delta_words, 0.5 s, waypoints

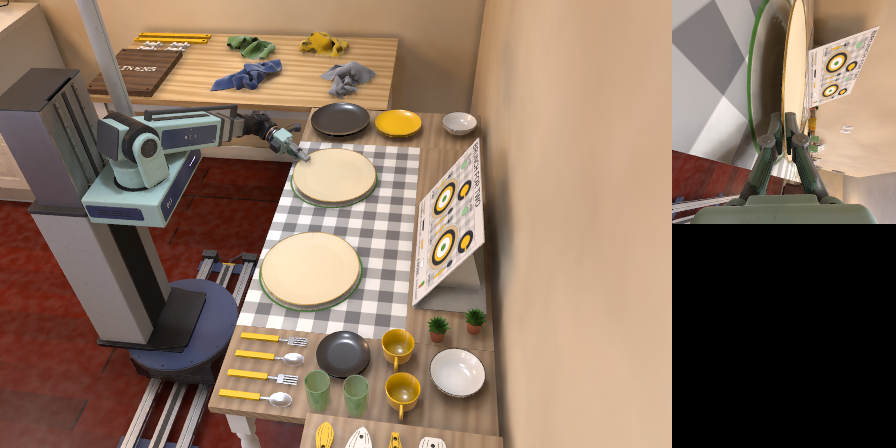R -157 1151 1568, 75 29 -60, 22 -96 -18, 3. Camera 1181, -3 68 73, 100 4 0

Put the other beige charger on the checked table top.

R left 1 down 8 tipaway 1 tipleft 2 open 11
